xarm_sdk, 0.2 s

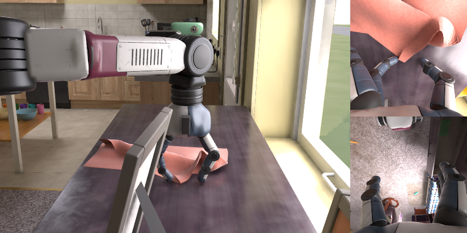R 454 73 1229, 0 0 -100, 0 100 0, 126, tips 0 -75 145, 23 74 147, 0 74 147, -23 74 147. L -63 821 1069, 0 0 -100, -1 100 0, 47, tips 0 33 145, 23 -103 129, 0 -31 146, -23 -102 129. Camera 606 828 1382, -96 -4 -28, -4 100 1
right.set_servo_cartesian([454.4, 72.9, 1228.9, 180.0, 0.0, 180.0])
right.set_gripper_position(850)
right.move_thumb(0.0, -75.3, 145.1)
right.move_index(23.0, 73.6, 146.7)
right.move_middle(0.0, 73.6, 146.7)
right.move_ring(-23.0, 73.6, 146.7)
left.set_servo_cartesian([-63.3, 820.7, 1069.2, -179.9, -0.2, -179.6])
left.set_gripper_position(314)
left.move_thumb(0.0, 32.9, 144.6)
left.move_index(23.0, -102.7, 129.1)
left.move_middle(0.0, -31.4, 146.5)
left.move_ring(-23.0, -102.5, 129.4)

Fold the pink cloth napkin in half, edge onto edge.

right.set_servo_cartesian([454.5, 72.9, 1228.8, 180.0, 0.0, 180.0])
left.set_servo_cartesian([-63.8, 825.0, 1072.2, -180.0, -0.2, -179.5])
left.set_gripper_position(316)
left.move_thumb(0.0, 33.1, 144.6)
left.move_index(23.0, -102.8, 129.3)
left.move_middle(0.0, -31.8, 146.3)
left.move_ring(-23.0, -102.7, 129.2)
